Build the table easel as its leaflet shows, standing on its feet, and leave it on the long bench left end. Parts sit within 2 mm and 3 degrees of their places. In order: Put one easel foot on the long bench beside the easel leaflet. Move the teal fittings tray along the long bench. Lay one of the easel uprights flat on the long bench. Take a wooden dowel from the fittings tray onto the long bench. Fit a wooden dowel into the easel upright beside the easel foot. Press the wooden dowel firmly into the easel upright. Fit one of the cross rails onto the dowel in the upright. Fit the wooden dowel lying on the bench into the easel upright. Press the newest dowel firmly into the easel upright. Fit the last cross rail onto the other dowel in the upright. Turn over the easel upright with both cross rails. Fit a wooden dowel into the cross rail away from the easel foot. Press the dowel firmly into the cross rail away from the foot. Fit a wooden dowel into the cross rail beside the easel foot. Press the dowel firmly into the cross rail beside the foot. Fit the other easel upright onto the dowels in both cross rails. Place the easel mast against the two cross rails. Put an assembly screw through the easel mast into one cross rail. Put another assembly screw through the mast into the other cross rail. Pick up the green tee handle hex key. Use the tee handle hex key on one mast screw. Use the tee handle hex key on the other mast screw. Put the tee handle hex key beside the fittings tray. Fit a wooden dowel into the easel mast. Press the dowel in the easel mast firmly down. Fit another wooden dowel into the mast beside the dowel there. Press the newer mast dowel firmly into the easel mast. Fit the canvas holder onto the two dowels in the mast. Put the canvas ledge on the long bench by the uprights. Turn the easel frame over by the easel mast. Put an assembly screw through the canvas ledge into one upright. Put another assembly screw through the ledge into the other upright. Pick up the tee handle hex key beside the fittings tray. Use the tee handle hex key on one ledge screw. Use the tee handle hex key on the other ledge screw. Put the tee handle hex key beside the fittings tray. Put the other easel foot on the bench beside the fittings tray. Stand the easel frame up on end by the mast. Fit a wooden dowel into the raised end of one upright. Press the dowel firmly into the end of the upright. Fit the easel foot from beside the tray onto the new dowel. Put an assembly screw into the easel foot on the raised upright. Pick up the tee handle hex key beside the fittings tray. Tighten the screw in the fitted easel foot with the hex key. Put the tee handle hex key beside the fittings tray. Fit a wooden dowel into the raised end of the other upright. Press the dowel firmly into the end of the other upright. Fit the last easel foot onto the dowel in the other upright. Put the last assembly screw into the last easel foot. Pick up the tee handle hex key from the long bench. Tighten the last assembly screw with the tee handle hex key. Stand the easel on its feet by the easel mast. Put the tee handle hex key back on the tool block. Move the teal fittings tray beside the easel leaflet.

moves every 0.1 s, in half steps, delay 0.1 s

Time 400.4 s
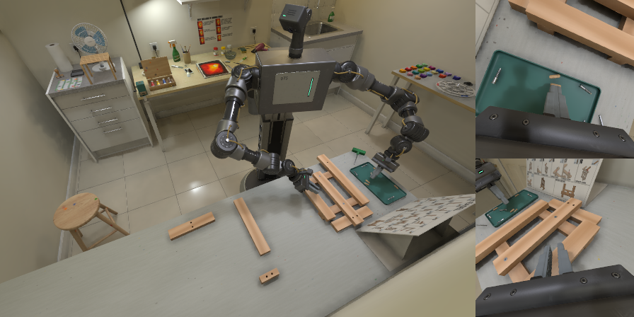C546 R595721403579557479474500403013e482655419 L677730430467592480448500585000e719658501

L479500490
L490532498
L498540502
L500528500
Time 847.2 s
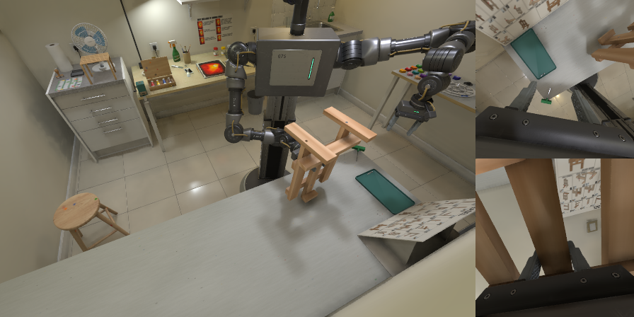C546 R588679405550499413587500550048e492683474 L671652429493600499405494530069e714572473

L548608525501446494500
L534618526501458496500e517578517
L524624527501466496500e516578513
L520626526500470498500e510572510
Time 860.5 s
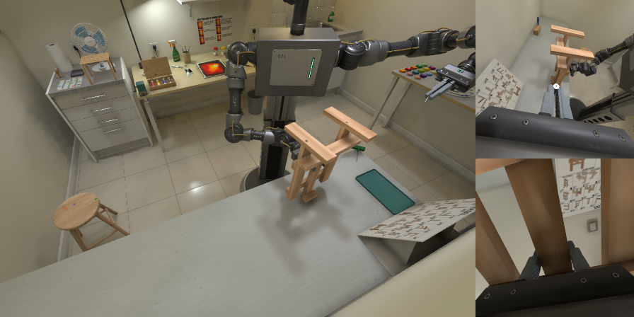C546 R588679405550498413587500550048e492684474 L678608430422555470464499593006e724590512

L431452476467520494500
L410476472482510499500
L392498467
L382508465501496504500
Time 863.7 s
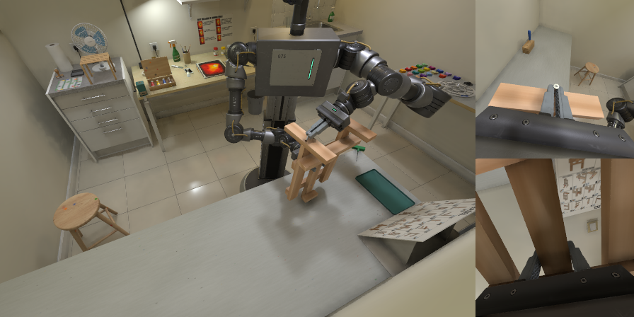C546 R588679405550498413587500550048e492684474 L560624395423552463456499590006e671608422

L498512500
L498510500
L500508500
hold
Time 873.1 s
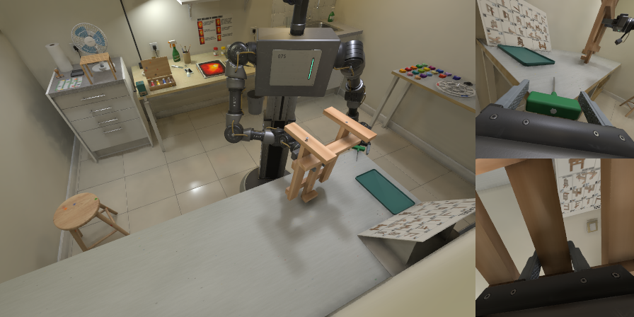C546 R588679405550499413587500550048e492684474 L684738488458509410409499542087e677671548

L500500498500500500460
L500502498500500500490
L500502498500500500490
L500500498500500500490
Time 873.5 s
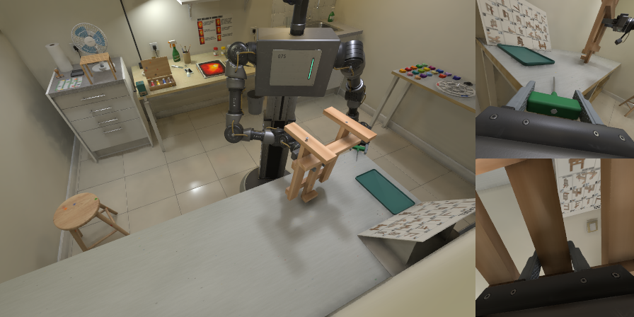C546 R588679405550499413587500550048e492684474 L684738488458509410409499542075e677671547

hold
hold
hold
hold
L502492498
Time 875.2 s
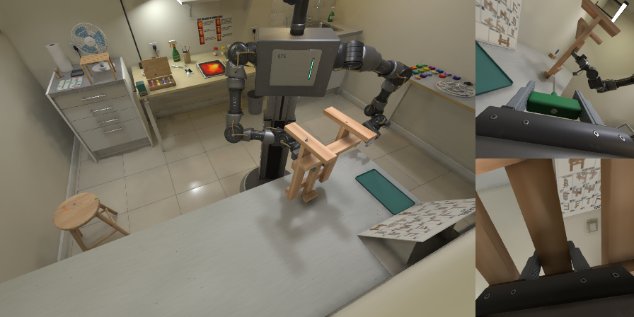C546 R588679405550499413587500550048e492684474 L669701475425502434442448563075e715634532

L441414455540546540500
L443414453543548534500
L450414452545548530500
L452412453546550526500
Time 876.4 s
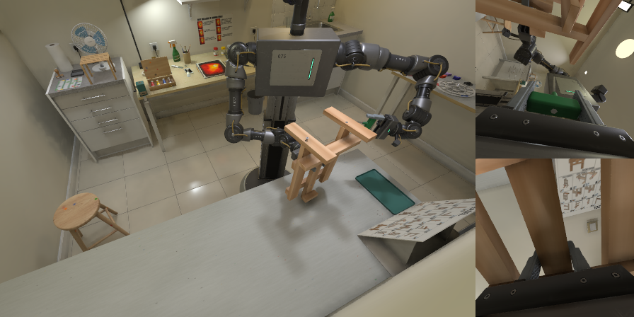C546 R588679405550499413587500550048e492684474 L641652450402486517514401496075e723613497

L470428464539534489500e478562443
L471424460542530483500e477538437
L477424459545514476500
L485430461542498467500
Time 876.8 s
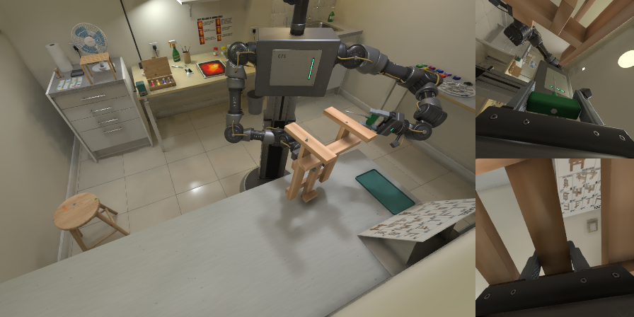C546 R588679405550499413587500550048e492684474 L635637442407487534501406467075e719625487

L495432462542482459500
L503434462540474456500
L509434459539468454500
L511440461536470456500
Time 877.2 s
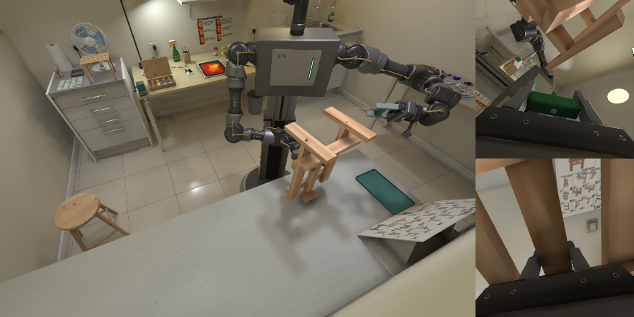C546 R588679405550498413587500550048e492684474 L634622434402509519481424437075e721619489

L509460475526478468500
L504482489
hold
hold
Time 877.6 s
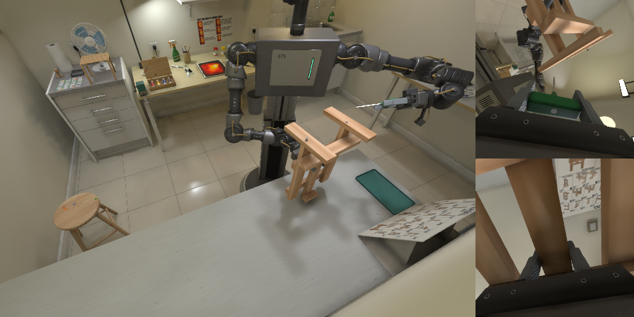C546 R588679405550498413587500550048e492684474 L635617431403521511477435427075e722612489

hold
hold
L500488490510494490500
L503474482518488479500e496484477
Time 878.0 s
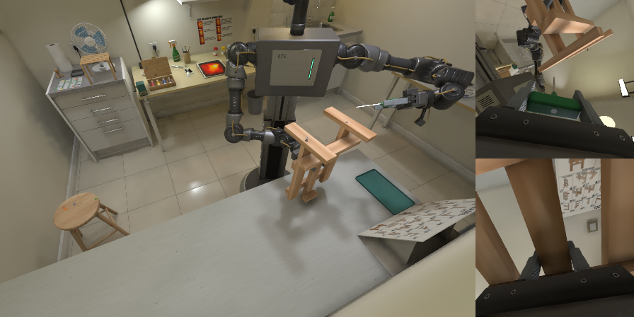C546 R588679405550498413587500550048e492684474 L635616430403523510477437426075e722612489

L506464477521484473500e494482464
L504464476521482473500e490490454
L504464478523482472500
L504464480524482470500
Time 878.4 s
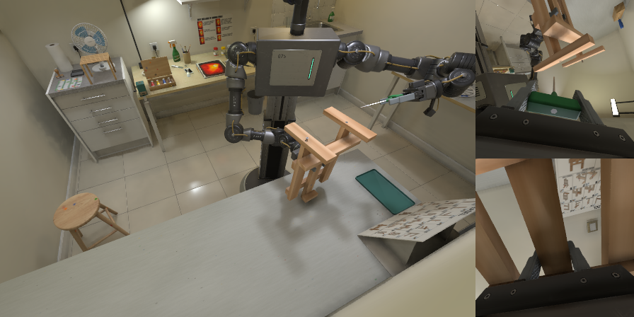C546 R588679405550498413587500550048e492684474 L637609426408539504477454414075e720609480

L504464480523482472500
L504466480519484475500e479462433
L503470482516488478500e487442461
L504472487516488478500e493424482
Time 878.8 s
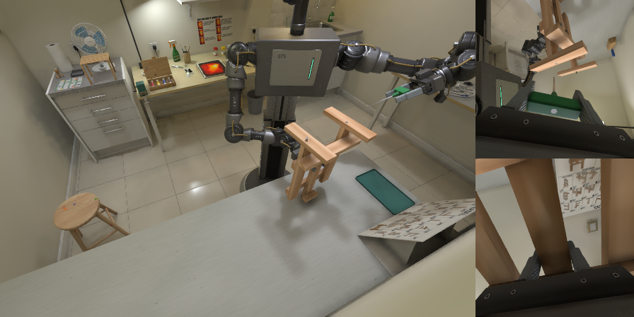C546 R588679405550499413587500550048e492684475 L637604423415553501479469407075e717605470

L506472487516488480500e493418493
L506472487516488480500e492416497
L507474485516488480500e490414500
L507474485516486478500e484406501
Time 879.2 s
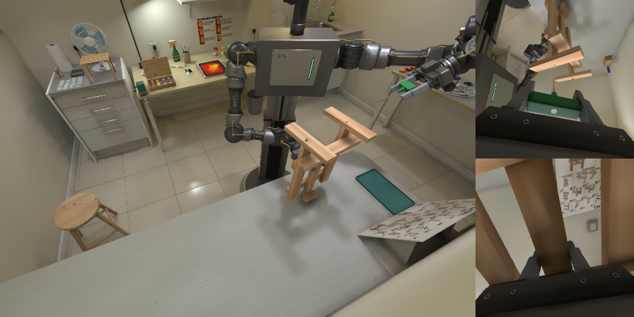C546 R588679405550498413587500550048e492684474 L638598420423564501483482403075e715590467

L507472485516486478500e479406502
L507472485516486478500e475408504
L502470480519480475500e460396497
L490464476526472468500e437376489
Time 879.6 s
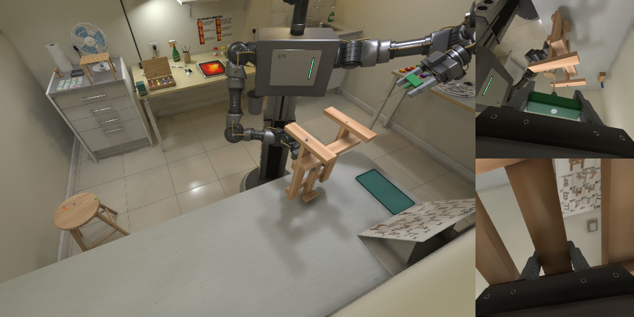C546 R588679405550498413587500550048e492684474 L640592417435576502493498400075e709567467

L465466469529462464500e424374484
L432478470524454466500e422394482
L406492469519450471500e423418476
L391504472516448477500e421440464
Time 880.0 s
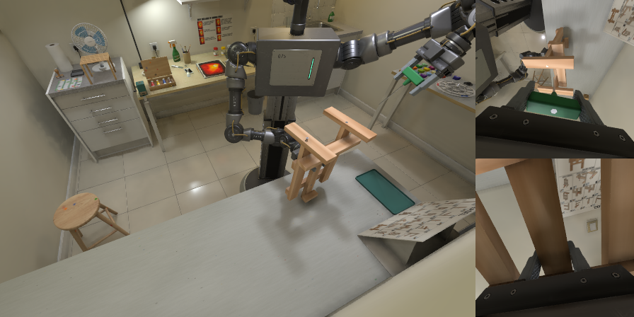C546 R588679405550498413587500550048e492684475 L628587411453588500524513404075e694545463

L383510471514444478500
L377514470512444478500
L371516469514444478500e374452443
L371516471514446480500e356450452
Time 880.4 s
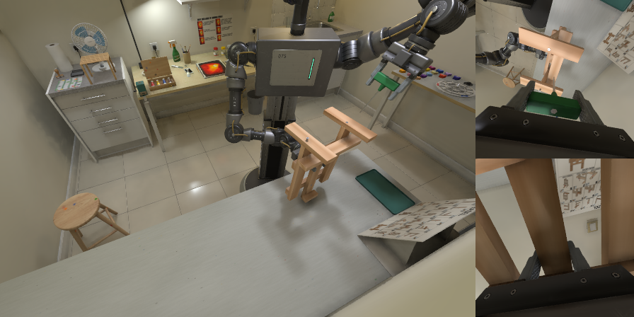C546 R588679405550499413587500550048e492684474 L608589406467594495557515419075e679537455

L375512472514446478500e343458460
L377510470512446478500e324464471
L377510470514446478500e309476480
L377510470512446478500e297490496
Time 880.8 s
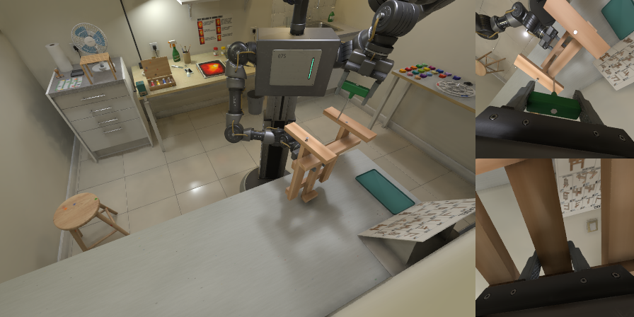C546 R588679405550498413587500550048e492684475 L581591399487599496587510452075e638527446

L388514476512450480500e306508504
L404518481509458483500e326526510
L433526488506470489500e380534501
L463536493503482492500e439532491
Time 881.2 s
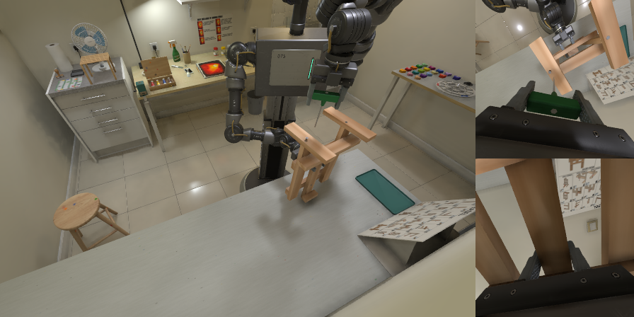C546 R587679405550498413587500550048e492684475 L562594396499600500598501478075e609529447

L487542496
L498546498
L500538500
L500528502
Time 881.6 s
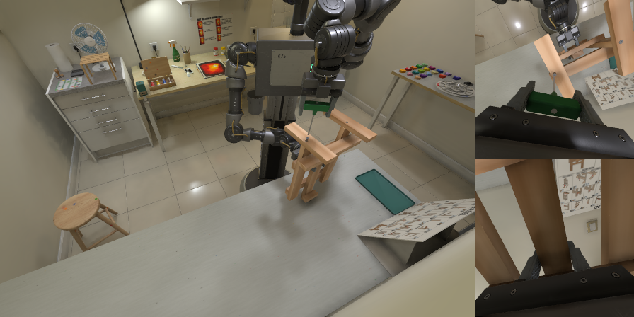C546 R588679405550498413587500550048e492684474 L559603395501600501599499483075e603535442

L498514500
L500506500
hold
hold
hold
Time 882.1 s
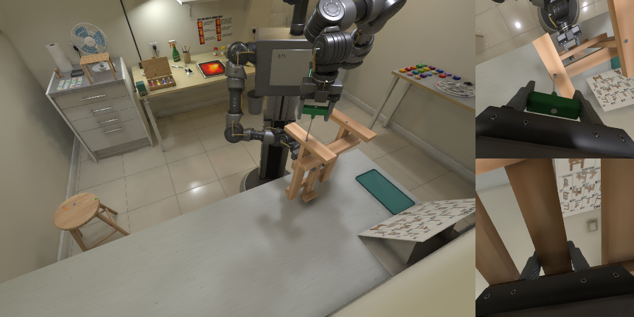C546 R588679405550498413587500550048e492684474 L559605395501600501599499483075e605536441

hold
L502500502498500500500
L505500505
L505502505498500500500
L504506501
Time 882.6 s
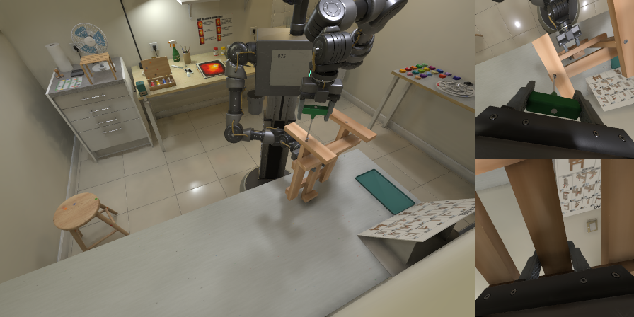C546 R588679405550498413587500550048e492684474 L560605396501600500599499483075e606535441

L500508500
L500510500500502500500
L500510500500516500500
L502508498500532500500
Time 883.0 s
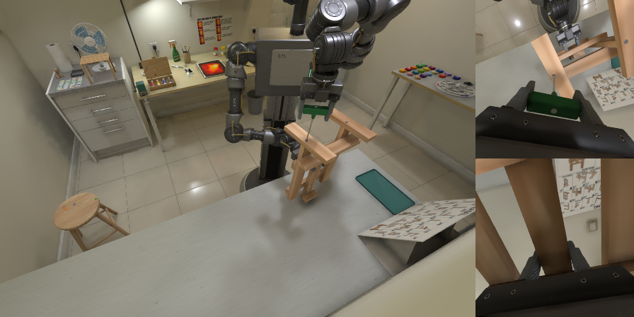C546 R588679405550498413587500550048e492684474 L560606396501600499598499483075e607535440

L505508497502540498500
L505508497502542500500
L502506498500542500500
L502504498500542500500
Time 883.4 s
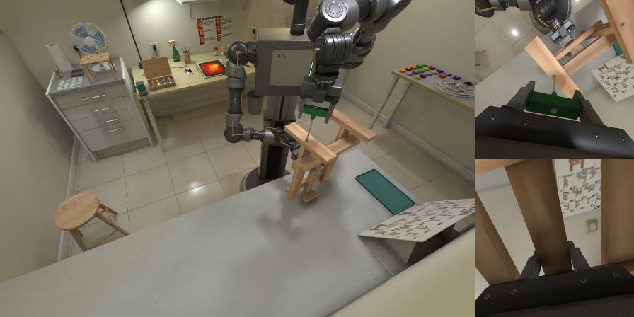C546 R588679405550498413587500550048e492684474 L560606396500600499591500459075e608534441

L504504499500542498500e496490511
L503506496500544498500
L503506496500544498500
L503506496500542500500
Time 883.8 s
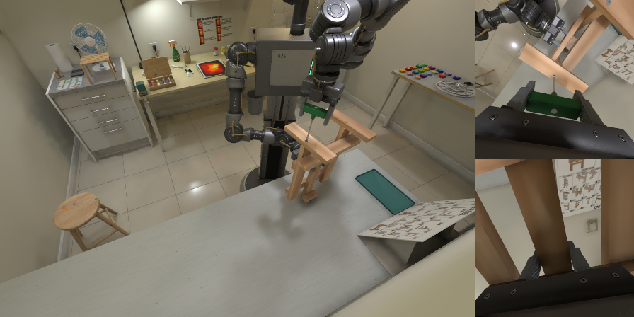C546 R588679405550498413587500550048e492684474 L560606396500600499576499435075e608533443

L503504496500542500500
L505504497500542498500
L504506499502544498500
L502506498502548500500
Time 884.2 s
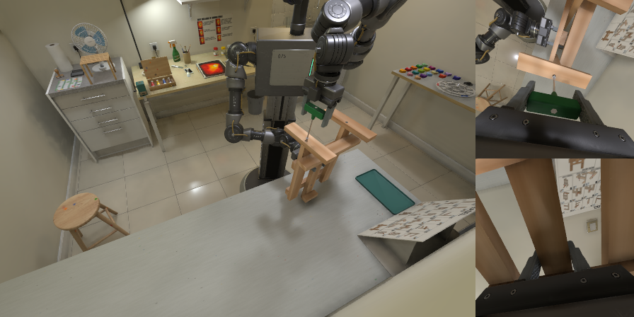C546 R588679405550498413587500550048e492684474 L561606396500600499554499416075e608531444

L503506494500574500500
L503508492500600500500
L503508492500618498500
L501508492500622498500e492502501
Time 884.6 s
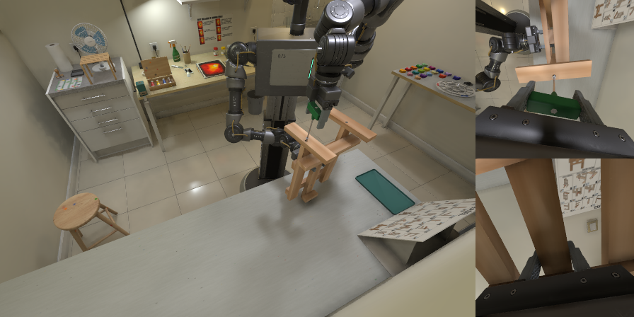C546 R588679405550498413587500550048e492684474 L561606395498600499499499400075e608529446

L499508492500622498500e493510493
L497508491500622500500e491510492
L497508493500622498500e488506500
L497508495498622498500e488504500
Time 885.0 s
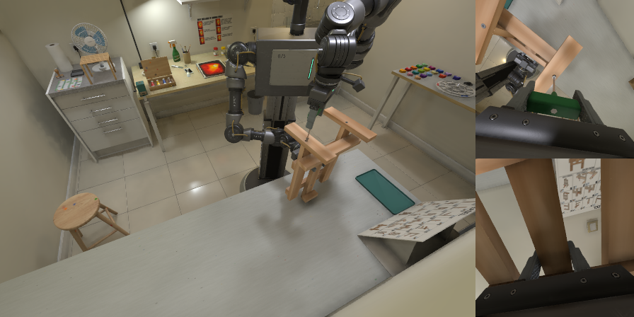C546 R588679405550499413587500550048e492684474 L561607394498600501433499426075e607530445

L494510497498624500500e488504500
L494510497498622500500e490504500
L496510497500622500500e488506500
L496510497500622500500e488504500
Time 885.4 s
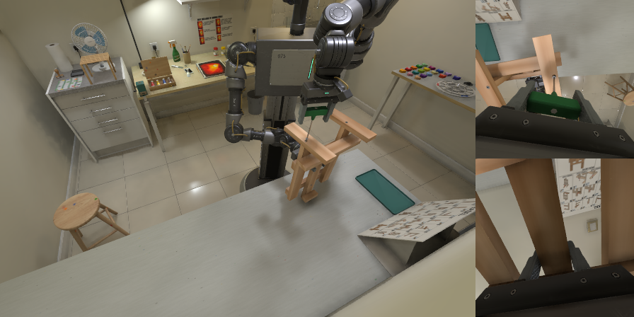C546 R588679405550498413587500550048e492684474 L559607393499600501400498508075e605531446

L496510499500624500500e490502500
L496510501498622500500e492500501
L497508504498624500500e494500501
L499508504500624500500e496502501
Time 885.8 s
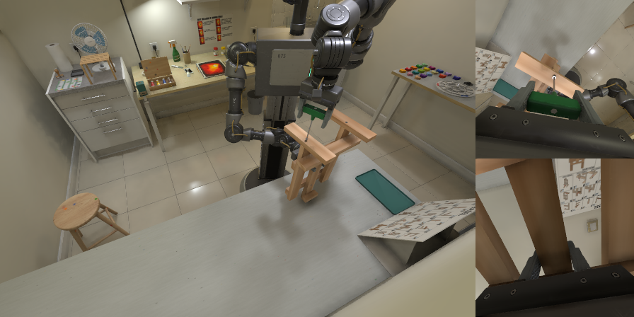C546 R587679405550498413587499550048e492684474 L558607394500600502439498579075e603531446

L500508502500622500500e498502502
L502508502500622500500e500500500
L502508502500622500500e502498500
L503508505500622500500e504498499
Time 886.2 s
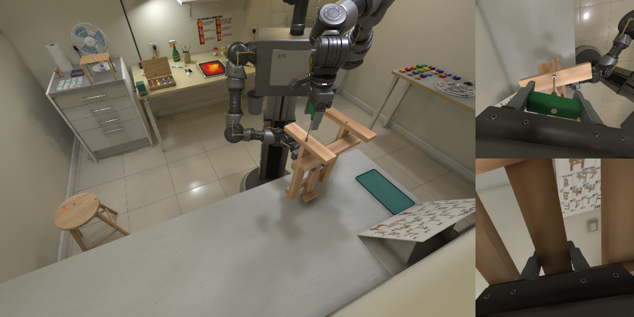C546 R587679405549498413587500549048e492684474 L558607395501600501507499600075e603531447

L506508503500624500500e506498499
L506508503500614500500e505494505
L504508501500578500500
hold
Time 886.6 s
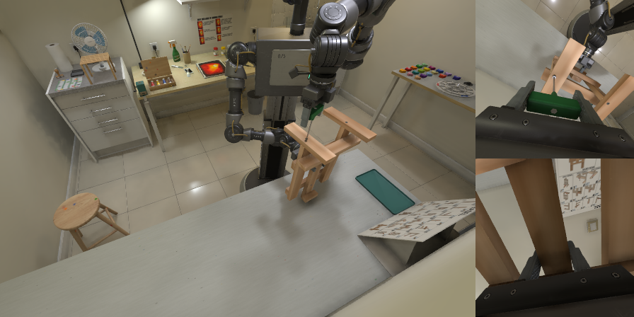C546 R588679405549498413587500549048e492684475 L559607396501600500581500558075e605529448

hold
L500508498502502498500
hold
hold
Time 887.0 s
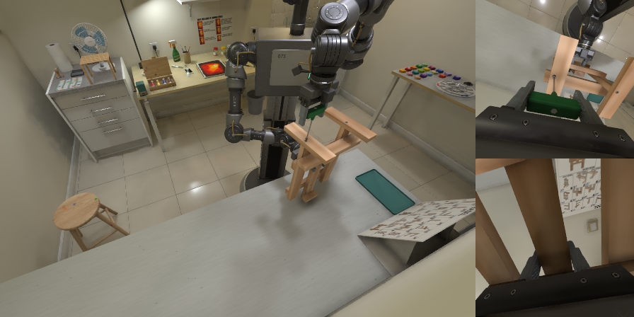C546 R587679405549498413587500549048e492684475 L559607396501600500585499552075e604529448

L502508498
L502506498
L502502498500498500500
L502496500
L500492500
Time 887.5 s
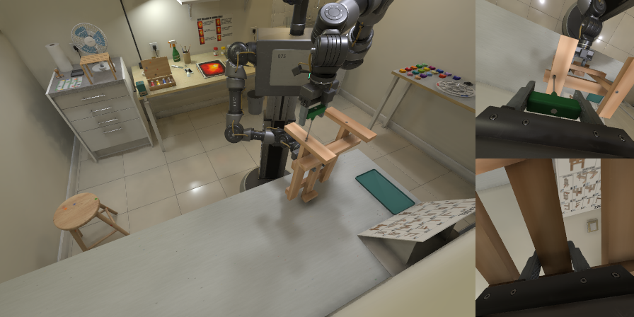C546 R588679405549498413587500549048e492684475 L559607396501600500585499553075e604529448

L498490498500476500500
L496494497500432500500
L497498495500396500500
L497500491500384500500
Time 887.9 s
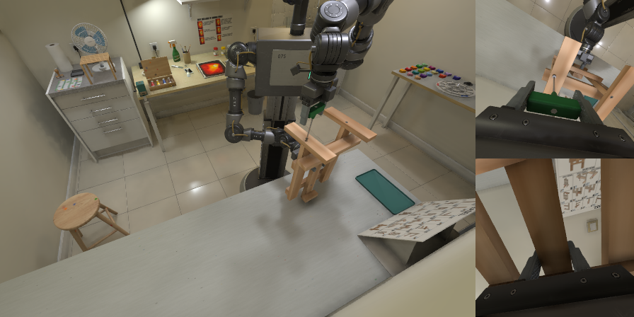C546 R588679405549498413587500549048e492684475 L559606396501600500573499568075e604529448

L497500491500384498500
L497500493500384498500
L499500494500382500500
L503500494500382500500
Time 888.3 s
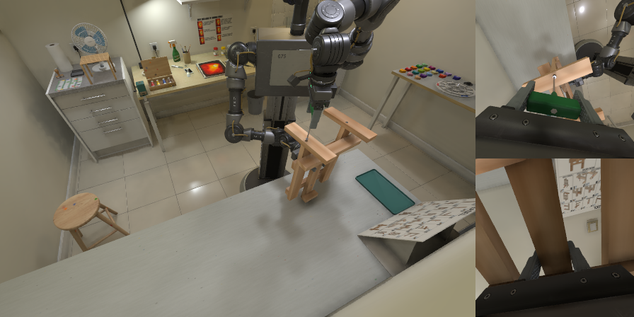C546 R588679405549498413587500549048e492684475 L558606394501600501491499600075e603535443

L505502495500382500500e502510488
L505502495500382500500e503500496
L505500497500384500500e506498499
L505500497500384500500e509500497
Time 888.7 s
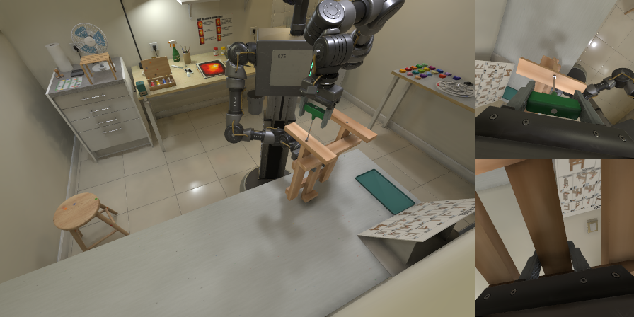C546 R588679405550499413587500550048e492684474 L559606393500600501428499570075e603536441

L505500497500382500500e509498497
L507500497500382500500e509496497
L506500499500382500500e510494500
L506500503500382500500e511498498
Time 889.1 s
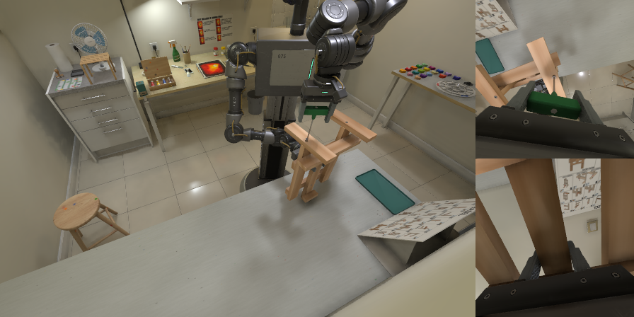C546 R588679405550498413587500550048e492684474 L560606393499600501400499496075e605536440

L506500503500382500500e510496500
L506500503502384500500e508496499
L504500503502382500500e506496501
L501500504500382500500e504496501
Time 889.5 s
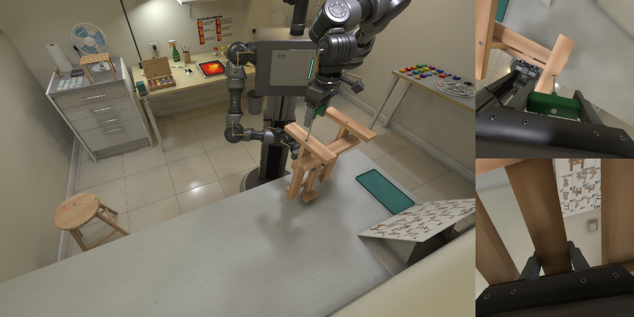C546 R588679405550498413587500550048e492684474 L561606394499600500434499425075e607535440

L501500506500382498500e504496501
L501498506500382498500e502498502
L499500506500382500500e502496502
L497500504500382500500e499496506
